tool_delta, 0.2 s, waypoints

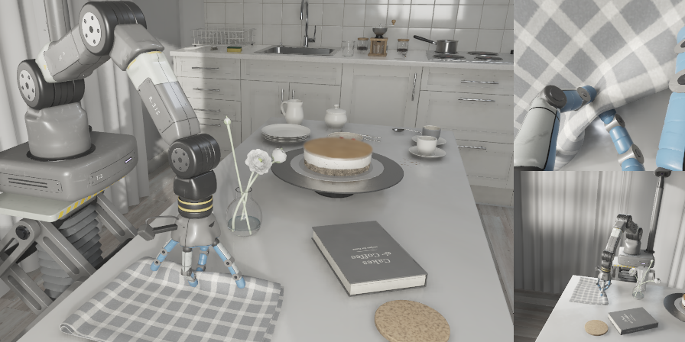R -107 478 714, -2 100 -4, 30 5 95, 3, tips 0 -13 123, 85 0 117, 0 4 120, -84 0 117. Camera 501, 0 36 93, 100 0 0

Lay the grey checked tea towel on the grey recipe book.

R499489470500500500497t500522485i495500503m500475481r506500503
